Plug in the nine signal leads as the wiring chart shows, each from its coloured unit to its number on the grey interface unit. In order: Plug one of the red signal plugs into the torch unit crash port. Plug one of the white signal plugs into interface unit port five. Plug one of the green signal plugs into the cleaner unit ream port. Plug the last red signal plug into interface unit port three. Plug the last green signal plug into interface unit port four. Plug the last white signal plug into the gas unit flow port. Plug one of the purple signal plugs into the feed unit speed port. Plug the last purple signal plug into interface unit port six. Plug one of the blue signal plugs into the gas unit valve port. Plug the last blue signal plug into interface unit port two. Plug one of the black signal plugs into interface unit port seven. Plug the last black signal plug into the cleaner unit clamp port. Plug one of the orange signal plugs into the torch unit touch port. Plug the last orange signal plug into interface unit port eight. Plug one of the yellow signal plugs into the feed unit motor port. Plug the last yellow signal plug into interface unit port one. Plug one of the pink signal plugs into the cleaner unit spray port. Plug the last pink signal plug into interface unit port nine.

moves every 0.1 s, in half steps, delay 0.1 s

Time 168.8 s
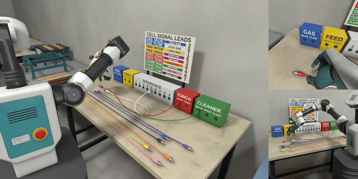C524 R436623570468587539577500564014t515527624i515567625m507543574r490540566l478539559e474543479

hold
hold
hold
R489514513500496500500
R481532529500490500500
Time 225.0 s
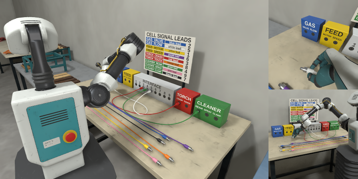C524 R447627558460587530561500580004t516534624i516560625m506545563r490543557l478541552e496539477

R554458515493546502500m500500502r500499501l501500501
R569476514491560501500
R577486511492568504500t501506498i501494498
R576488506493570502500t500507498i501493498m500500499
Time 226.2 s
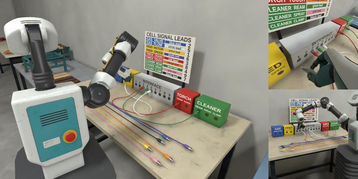C524 R486618555518588544590504456003t516534624i516559625m506545563r490543556l478542551e483538483

R515494465503562492500t501510497i502490497
R507498469501552492500t501507498i501494498
R503498480500530494500t501505499i501495499
R502498490501512498500t500504499i500496499m500499502r500500501l501499501
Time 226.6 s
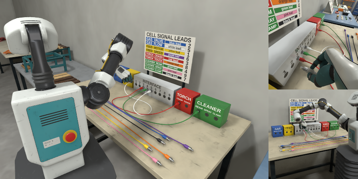C524 R488618550537586535568500427004t516534624i516559625m507545562r490543556l478542551e478541487

Rr500499502
R499496496m500499503l501499502
hold
B502500500
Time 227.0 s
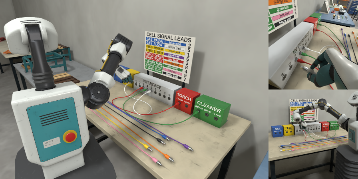C524 R488618549537586534568500426003t516534624i516560625m507544565r490542558l479541553e478541487

B507501500
B514502500
B522504500
B530505501
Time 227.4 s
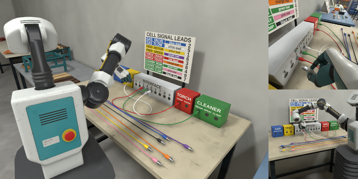C524 R485618553537586535568501427003t516534624i516559625m507544565r490542558l479541553e474541492

B536506501
Rt500503499r500500501 B541507501
Rt500503499i501497499 B544508500
Rt499500502i500500502m500499509r500498508l500498507 B546508500
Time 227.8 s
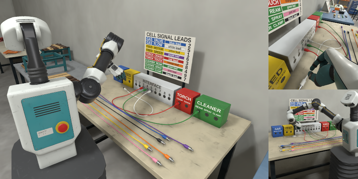C524 R473618566537586535568500427000t516539623i516555624m507544565r490542559l479541553e463541504

Rt499499502i500500502 B548508501
Rt499500501i499499501 B548508501
Rt499504500i500495499 B547508501
Rt500505500 B544508501
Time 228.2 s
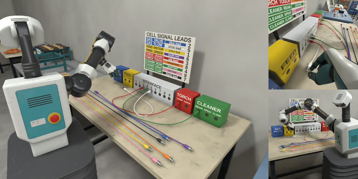C524 R459618581537586535568500427000t515539624i516554625m507543574r490540566l479539560e449541519

Ri500497500 B539507501
Rt501503499i501496499 B533505500
Rt501509497i502490497m500500498r500500498l500501498 B527504500
Rt502514495i503485495m500500497r500500497l501500497 B521503500
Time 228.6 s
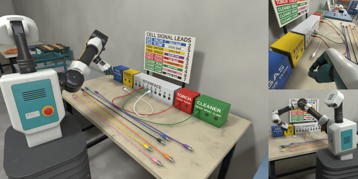C524 R449618592537586535568500427000t515541625i517552626m507543574r490540566l479539559e440541529

Rm500500497l501500497 B513502500
Rm500500497r500500497l501501497
Rm500500497r500500497l501500497
Rt501511496i500489496m500500497l500500498
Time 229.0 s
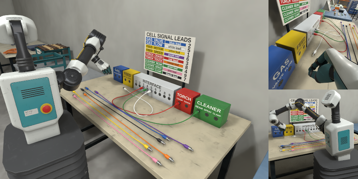C524 R447618594537586535568500427000t515542624i519551626m507543570r490540562l479540555e437541532

Rm500500497r500500497l500500498
Rm500500497l500501498
Rt501510497i500491497r499501498
Rt501509497i500492497m500501498l500501499
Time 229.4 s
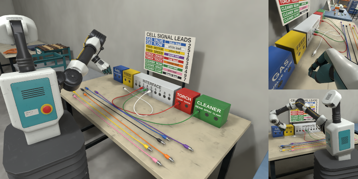C524 R447618594537586535568500427000t515541625i518550625m507543566r490540559l479540553e437541532

Ri500493497m500501500r499502500l500500501
Rt500505499i499498499m500500503r500501502l500499502
Rt500503499i499501500m500500505r500500504l500499504
Rm500500506r500499505l500499504
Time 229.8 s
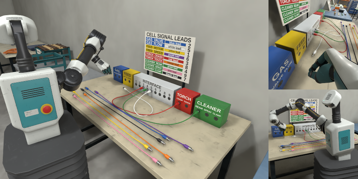C524 R447618594537586535568500427000t514539625i517550625m507544568r490541561l478540555e437541532

Rt501504499r500499504l501499504
Rm500500503r500499503
Rm500500502r500500502
Rl500500501
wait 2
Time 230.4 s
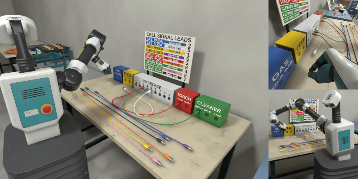C524 R447618594537586535568500427000t514539625i517550625m507544574r490540566l479539559e437541532

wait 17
R506492506499478504500
R511490517497454509500t500501499i499504501
R508492520493438512500t501493500i499512502
R501498520493434512500t501489499i498519501
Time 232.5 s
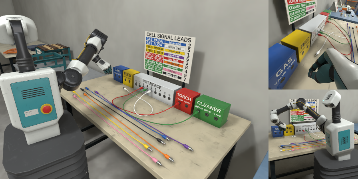C524 R448617597525588539582503442000t514538625i517551625m507544574r490540566l479539559e444539528

R488502521495432509500t501489500i499515500
R476504519497432508500
R464504517501430504500t500497500
R458504515503432503500
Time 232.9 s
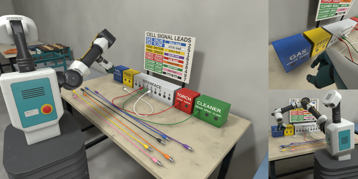C524 R444619602499591542599507487013t515527625i516566626m507544574r490540566l479539559e456541522

R449504511506432502500
R442504507506430500500
R435504502509430499500
R432502499513432498500
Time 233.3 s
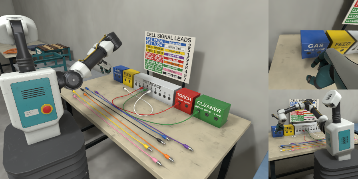C524 R432620604478589539593507535014t515527625i516567626m507544574r490540566l479539559e465545518

R436500494514442497500
R445498493514452497500
R464498493510470497500
R486498497
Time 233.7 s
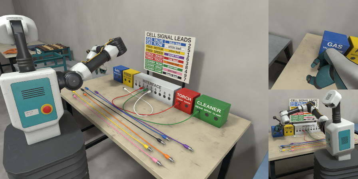C524 R420621604466587536573500569014t515527625i516567626m507544574r490540566l479539559e471551516

hold
hold
hold
B497499499
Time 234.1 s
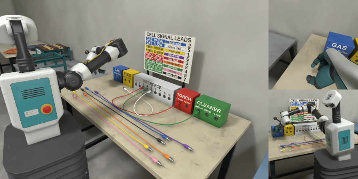C524 R419621604465587536571500570014t515527625i516567626m507544574r490540566l479539559e471551516

B488497494
B476494488
B463491481
B453489476
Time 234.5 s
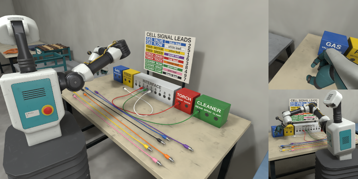C524 R431622597467587537574500568014t515527625i516567626m507544574r490540566l479539559e481553507

B446487473
B443486472
B443487472
B448488473
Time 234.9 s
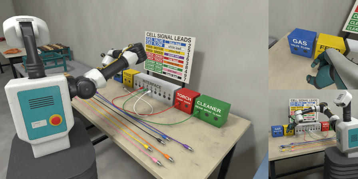C524 R462621575469586540579500562014t515527625i516567626m507544574r490540566l479539559e504552482

B454489476
B463491481
B475494487
B488497494
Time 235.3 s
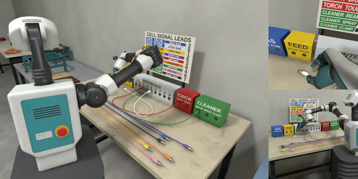C524 R483621558471586542582500557014t515527625i516567626m507544574r490540566l479539559e518551464

hold
hold
hold
hold
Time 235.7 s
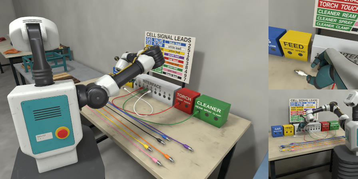C524 R482621559472587541582500557014t515527625i516567626m507544574r490540566l479539559e518551464

hold
R496514511
R487536529500502500500
R482550543500502500500
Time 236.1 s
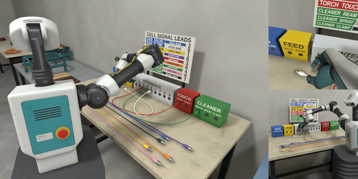C524 R482625561472587541583500556014t515527625i516567626m507544574r490540566l479539559e512545468

R482552544
R489550530502502501500
R496542511
R501530498
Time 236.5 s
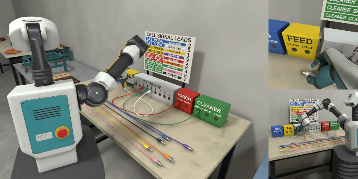C524 R480636568472586542583500555014t515527625i516567626m507544574r490540566l479539559e497542480

R501522496
R499518497
R499514497
R499508497
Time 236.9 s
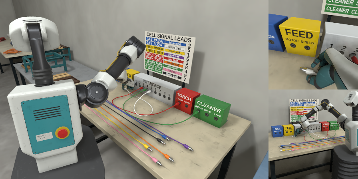C524 R480641568472586542583500555014t515527625i516567626m507544574r490540566l479539559e495544482

hold
hold
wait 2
Rt499506500i500494500
hold
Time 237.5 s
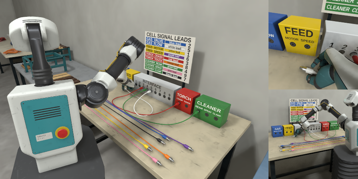C524 R480641568472586542583500555013t516528625i516566626m507544574r490540566l479539559e494544483

Rt499506500i500494500
Rt499506500i500493500
Rt499506500i501494500
Rt499502499i500497499
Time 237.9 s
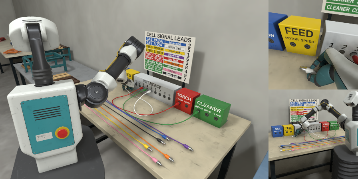C524 R480641568472586542583500555005t516533625i515560627m507544574r490540566l479539559e494544483

Rt500509497i502491497m500500499r500500499l500500499
Rt500516494i502485494m500500497r500500497l501500497
Rt501521492i503481492
R499496497500500500500m500500497r500500497l501501497
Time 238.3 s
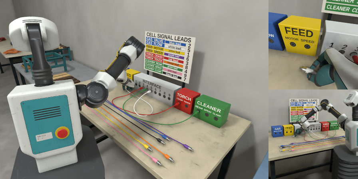C524 R480641568472586542583500555003t516534625i516558626m507544571r490540563l479539557e494544483

Rt501517494i503483494m500500497r500500497l501501497
Rt500511497i502489497m500500497
Rt500509497i502491497m500500497r500500497l500500498
Rm500500497r500501497l500500498
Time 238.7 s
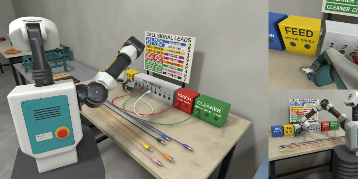C524 R480641568472586542583500555003t516534625i516559626m507544568r490540560l479540554e494544483

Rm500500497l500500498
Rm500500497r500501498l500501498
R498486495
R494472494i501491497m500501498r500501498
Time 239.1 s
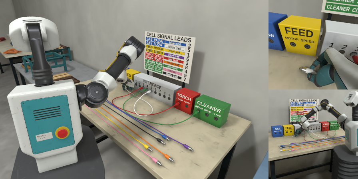C524 R480641568472586542583500555004t516533624i516559626m507544565r490541557l479540552e495544482

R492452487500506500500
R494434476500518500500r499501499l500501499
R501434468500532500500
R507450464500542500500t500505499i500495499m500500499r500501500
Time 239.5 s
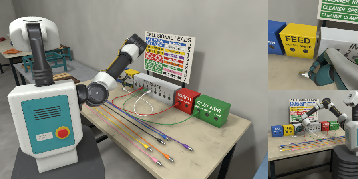C524 R479630564477586545589500545000t516540622i517552624m507545563r490542556l478541551e497538477

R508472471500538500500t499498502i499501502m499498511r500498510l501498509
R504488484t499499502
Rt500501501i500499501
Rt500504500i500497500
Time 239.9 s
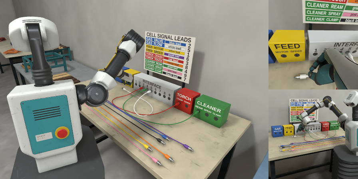C524 R481627561485586548595500530000t515539624i516553626m506543574r490540566l479539559e494535477

Rt500502499i500498499
R498500499500496500500t500504499i501495498
R495512513500474500500t500499499i500501499
R493526525500452500500t500493500i498514502
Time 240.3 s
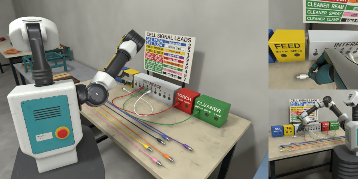C524 R480628562481586547593500536000t515538625i517550625m506543574r490540566l479539560e495537477

R494538530500444500500t500489500i497519502
R492544523500452500500i498519501
R494540511500472500500t500493500i499511499
R496534501i500502498
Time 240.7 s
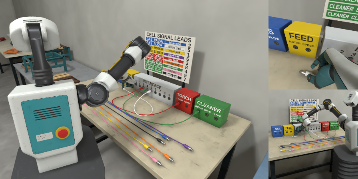C524 R479637567468587538577501563013t515528624i515568627m506543575r490540566l479539560e501544478

R497524497
R497520497
hold
hold
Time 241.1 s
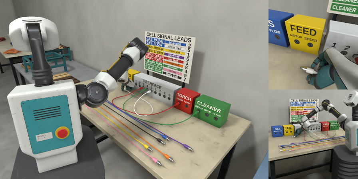C524 R478641567467586538577501564013t515527624i515566625m506543574r490540566l479539560e499545480

Rt500501500i500499500
Rt499505500i500496500
hold
Rt499505500i500495500
Rt499505500i500495500
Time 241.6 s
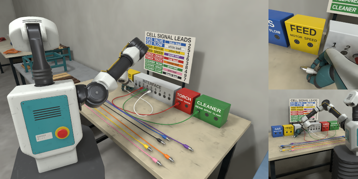C524 R478641567467586538577501564008t516530624i515562625m506543574r490540566l479539560e499545480

Ri500495500
Rt499505500i501495500
Rt500505498i501495498
Rt500514495i502487495m500500497r500500498l500500498
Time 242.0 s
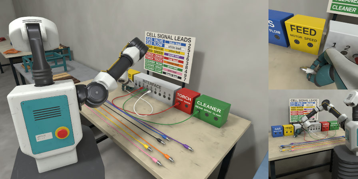C524 R478641567467586538577501564004t516532625i516559626m506543574r490540566l479539560e499545480

Rt501522491i503480491r500500497
R501496496t501523491i503480491l501500497
R499494496501500498500i504480491m500500497r500500497
Rt501519493i503483493m500500497r500500497l501501497
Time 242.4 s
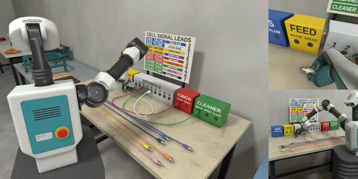C524 R479641567468587538577501564002t516534624i516558625m506544571r490540563l479539557e499545480

Rt500512496i502489496m500500497
R499494497t501509497i499491497m500500497r500500497l500500498
Rm500500497r500501497l500500498
Rt502510497m500500497l500500498
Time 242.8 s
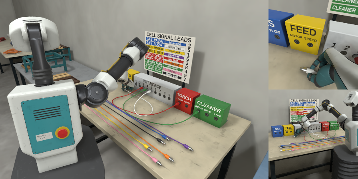C524 R478641567468587538577500564003t515533624i516559625m506544567r490540560l479540554e499545480

Rm500500497r500501497l500501498
R498484495
R493466489m500501497r500501498l500501498
R496452482500516500500
